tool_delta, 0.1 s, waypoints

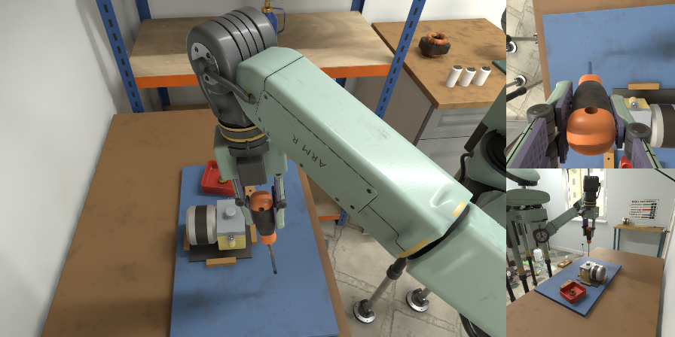R 15 397 285, 15 98 -9, -99 14 -4, 31. Camera 632, 0 73 69, 100 0 0

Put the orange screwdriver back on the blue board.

R505488508503501530489
